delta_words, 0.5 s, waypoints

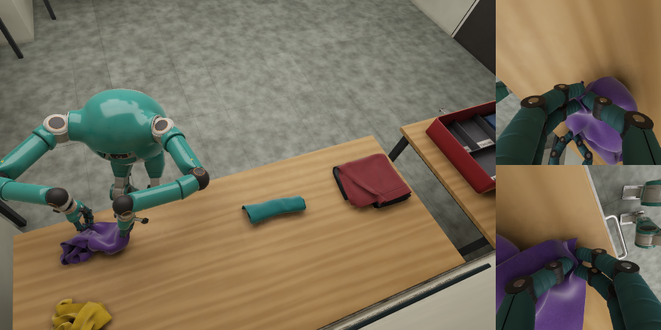R -575 1310 538, 13 99 2, 2 -2 100, 1, tips 0 -15 145, 12 5 147, -12 1 146. L -387 1249 495, -17 98 5, -15 2 -99, 0, tips 0 14 144, 12 -1 145, -12 -3 146. Base. Camera 2130, 7 83 55, 100 -8 0

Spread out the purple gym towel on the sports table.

R left 1 up 10 near 1 tipaway 0 close 1t500530484i500477487m500478487 L right 0t500490496i500507496m500509496 B500500500
